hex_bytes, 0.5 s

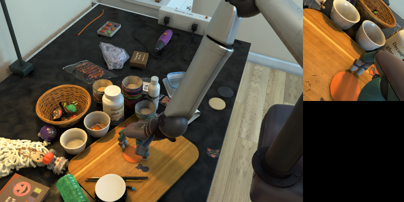R -10 762 539, 0 100 0, -80 0 60, 69, tips 15 5 124, 24 89 126, 6 89 125, -10 41 64, -22 40 58. Camera 793, 4 70 71, 100 -6 0

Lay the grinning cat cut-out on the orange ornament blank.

7BA7A452A73D8007634868008008008008008008008008008007FF8118047FA80C
